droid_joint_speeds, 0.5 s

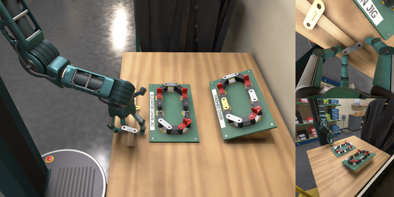R joints 25 11 76 35 -108 63, 400 -81 18, 0 0 -100, 13 -99 0, 55, tips 0 -19 153, 59 34 153, -17 10 152. Torso joints 839. Base. Camera 453 -681 752, 4 71 -70, 100 -5 1

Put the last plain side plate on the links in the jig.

[0.00, 0.00, 0.00, 0.00, 0.00, 0.00, 0.70, 0.000, 0.008, 0.000, -0.015, -0.007, 0.000, 0.005, -0.003, 0.000, 0.000, 0.000, 0.000, 0.000]
